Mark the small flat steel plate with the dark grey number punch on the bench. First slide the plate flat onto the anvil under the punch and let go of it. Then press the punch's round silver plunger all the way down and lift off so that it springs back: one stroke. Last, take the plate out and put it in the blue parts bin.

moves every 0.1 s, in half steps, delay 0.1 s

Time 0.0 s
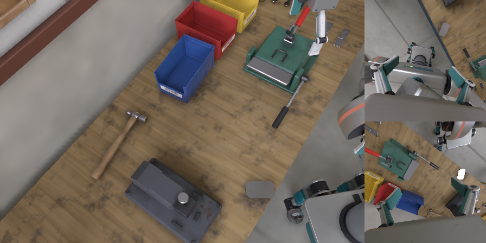C561 R571665403500600500516500401144e641645420 L588663292500600500485500599144e615640224

hold
R496510492500490500500
R490528479500476500500
R484544466500462500500
R482552459499452502500
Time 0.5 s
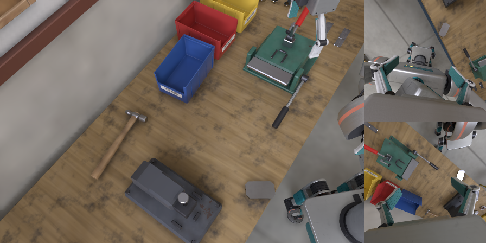C561 R570668400500600500526500403144e638647423 L588663292500600500484500599144e615640224

R481556456499448502500
R482556455498448503500
R481556453498448503500
R481556453496448502500
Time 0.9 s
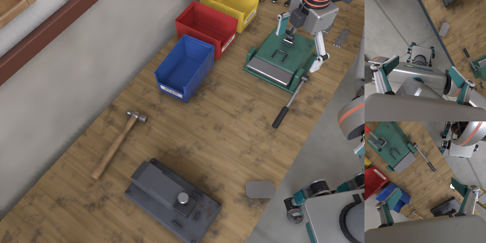C561 R568676394499600500549501413144e633652429 L588663292500600500485500599144e615640224

R481556453497448501500
R481556453497448501500e446534527
R481556453497448501500
R481556453498448499496
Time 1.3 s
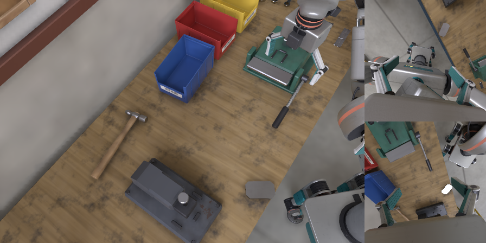C561 R564685386499600499572500430144e625657434 L588663292500600500484500599144e615640224

R482556455500448500500
R483556453500448500492
R484556451500448500500
R483556453500448500495
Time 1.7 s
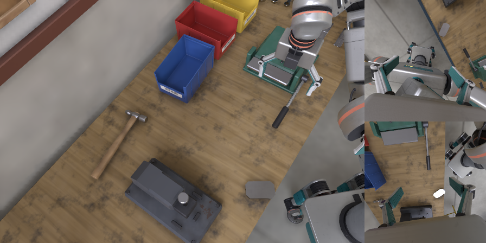C561 R561693379499600499588500453135e617660435 L588663292500600500485500599144e615640224

R482556452501448498500
R483556453501448498495e454510493
R484556451503448499500
R483556453503448499495
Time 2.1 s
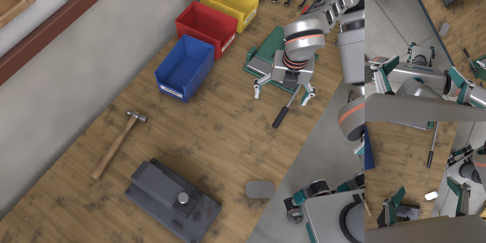C561 R559702372500600501598500480125e611661434 L588663292500600500484500599144e615640225

R483554453504448501500
R484554451504448501496
R484554451504448501500
R484554451506448502495
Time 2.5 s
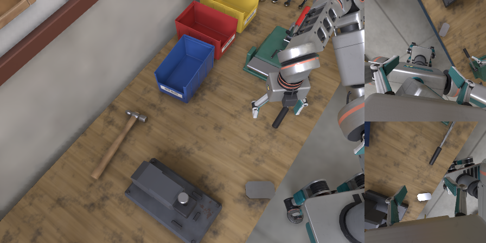C561 R556711364500600504600500509116e604660431 L588663292500600500485500599144e615640225

R484554451506448502500e455498470
R484554451508450503495e455498470
R484554451507450504500
R486552450507450504496
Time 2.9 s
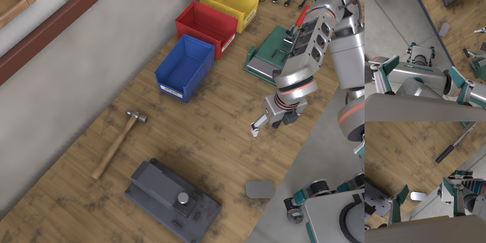C561 R553721355497600508592500539106e595659424 L588663292500600500484500599144e615640225

R487552451508448506500
R488550449508448506495
R488552449509448508500
R487550448508450510496e461500462
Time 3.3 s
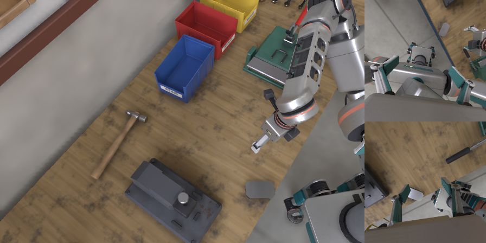C561 R551728348492599512579499561097e590658419 L588663292500600500484500599144e615640225

R488550449508450510500
R488548446508450510495
R489550447507450512500e458510465
R491548446507448512496e451522470
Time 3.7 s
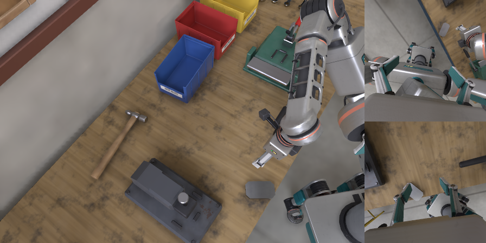C561 R549737339482597513557499582088e583657411 L588663292500600500485500599144e615640225

R492548447504448512500e453524469
R492546444504450512500e448530473
R493544442503450514500e449532471
R497542440502450516500e445542475
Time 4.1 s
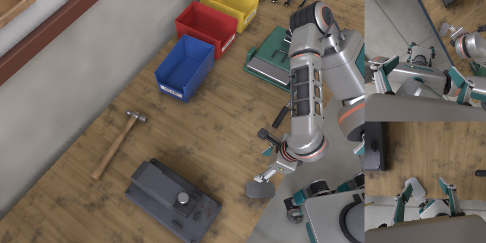C561 R548743332474596511536499593084e577660407 L588663292500600500484500599144e615640225

R498540441502452516500e436558477
R500536445500456514500e430576482
R501528455499464512500e434582487
R502518468499474509500e450568496
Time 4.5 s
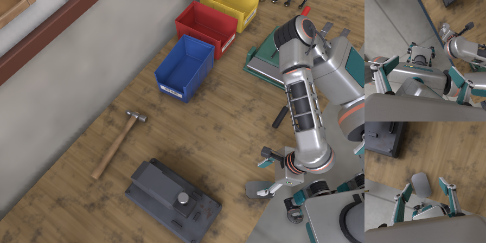C561 R547749323464593504510500599084e567668403 L588663292500600500484500599144e615640224

R502510479499484504500e467548492
hold
hold
hold
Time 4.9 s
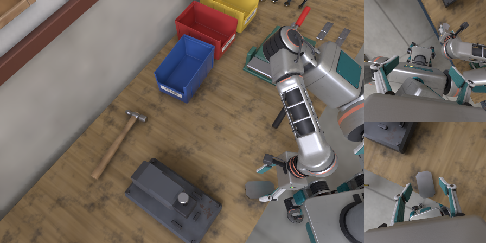C561 R548751319461592501501500600084e561677401 L588663292500600500485500599144e615640224

hold
hold
R503530499499498497493e483532496
R504556498501498496492e467560492
R504570498499498494500e462574492
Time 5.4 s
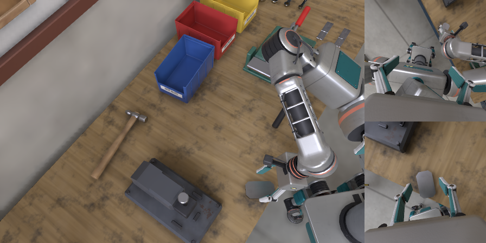C561 R548753319462592500501500600081e560678401 L588663292500600500484500599144e615640224

R504562498e469566496
R503540499499500497500e481544497
hold
hold
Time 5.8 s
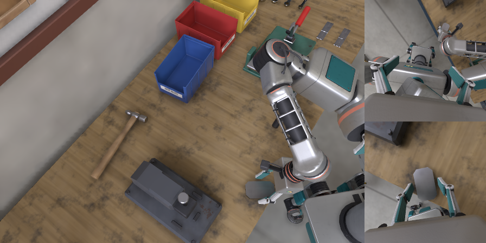C561 R548762319464593500500500600076e555689401 L588663292500600500484500599144e615640225

R498504499500500500460
R498502499500500500460
R500500500500500500460
hold
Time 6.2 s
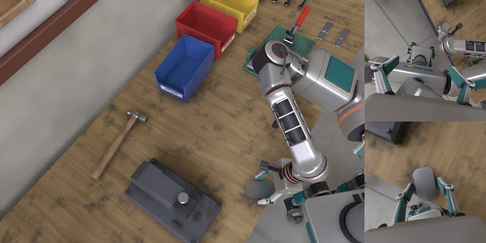C561 R548763319464593500500500600059e554690400 L588663292500600500485500599144e615640224

R500500500500500500460
R500500500500500500490
R500500500500500500490
R500500500500500500490
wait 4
R472500506500486500500
R446500509500474500500
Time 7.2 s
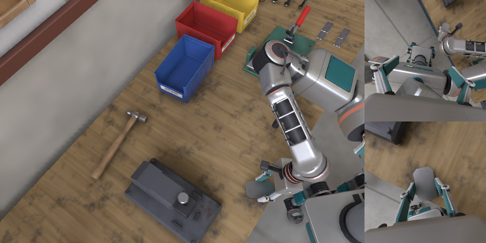C561 R548763319464593500500500600059e554690401 L588663292500600500485500599144e615640225

R424498517499464504500
R420498519499462512500e522524565
R427498519496462521500e525530567
R436498517493464529500e528528569
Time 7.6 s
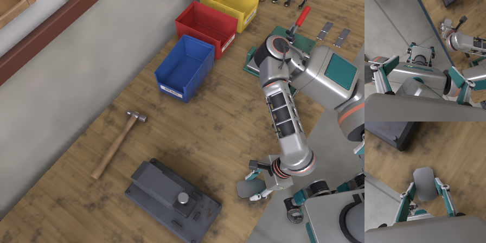C561 R539763321464593494484500599059e557692408 L588663292500600500484500599144e615640224

R445500518489464534500e538522573
R449500519488466536500e544516575
R453500519486466536500e553514576
R457500517484468535500e556516575
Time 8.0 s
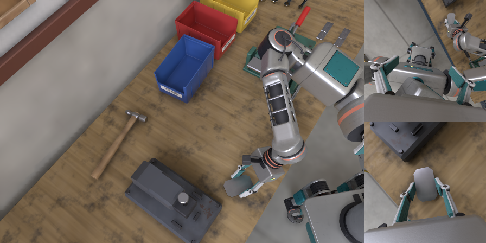C561 R529763323452586482465501594059e562696419 L588663292500600501485499599144e615640224

R462502518482468534500
R465500517482470534500
R468500519480470534500e566552578
R471500519478470533500e572552576
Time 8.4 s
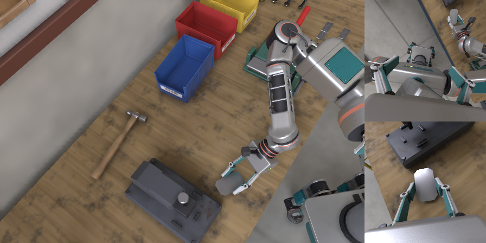C561 R523763326442574465449501586059e571700431 L588663292500600501484499599144e615640224

R468498519481468528500e570552568
R467490528483470522500e571546564
R509494508499500502500
hold
